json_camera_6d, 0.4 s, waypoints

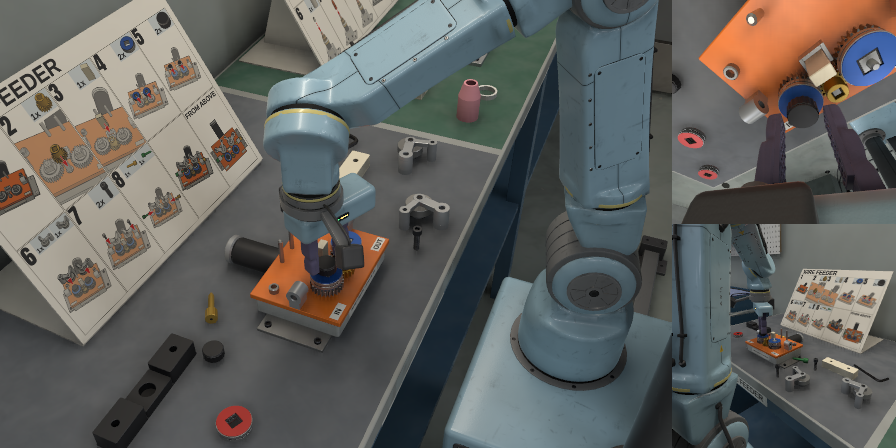R -24 44 870, 2 75 66, 78 -43 46, 31. Camera 698, -3 -75 -66
{"arm": {"position": [-0.024, 0.044, 0.870], "rotation": [-0.629, -0.499, 0.596, 0.777, -0.427, 0.462], "gripper": 0.031}}

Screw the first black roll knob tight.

{"arm": {"position": [-0.014, 0.047, 0.866], "rotation": [-0.997, -0.028, 0.067, 0.068, -0.661, 0.747], "gripper": 0.031}}
